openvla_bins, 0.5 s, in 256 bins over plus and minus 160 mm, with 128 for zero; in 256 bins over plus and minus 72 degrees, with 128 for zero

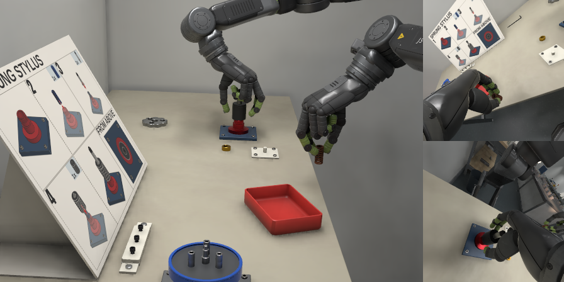R 68 -78 1332, -3 95 32, 96 11 -25, 48, tips 15 15 124, 24 78 126, 7 78 125, -10 41 66, -21 39 60. L 199 10 1013, -3 95 32, 99 -1 11, 8, tips 15 -34 124, 23 -57 126, 7 -59 125, -10 -42 58, -21 -41 53. Base. Camera 427, 3 -94 -33

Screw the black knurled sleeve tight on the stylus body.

128 128 128 128 121 126 129 128 128 128 128 128 128 128 128 128 128 128 128 128 128 128 128 128 128 128 128 128 0 128 128 128 128 128 128 128 128 128 128 128 128 128 128 128 128 128 128
